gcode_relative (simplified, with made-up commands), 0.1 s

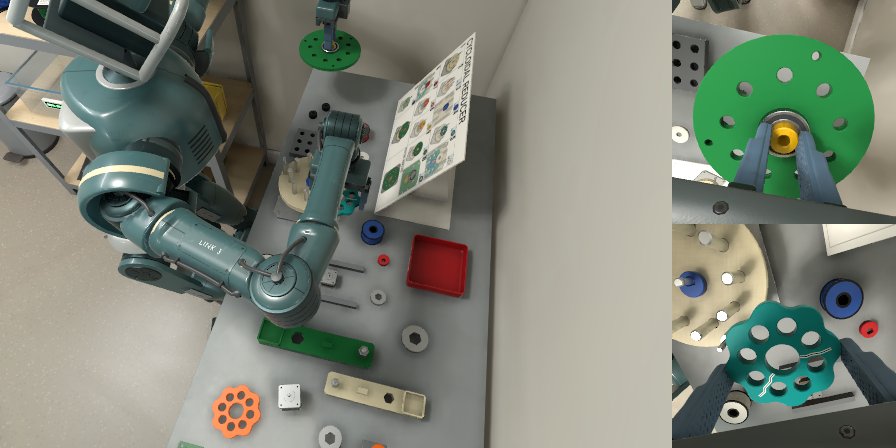R 400 -130 152, -1 0 -100, 94 -34 -1, 96. L 416 332 205, 0 -1 -100, 33 94 -1, 23. Base. Camera 330 -622 883, 7 50 -86, 100 -8 3

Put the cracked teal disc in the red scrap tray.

T1 G91 G1 X16.4 Y-16.0 Z-5.5 A0.2 B0.0 C-3.8 S90.8
T2 G91 G1 X0.0 Y0.0 Z0.0 A0.0 B0.0 C0.0 S14.3
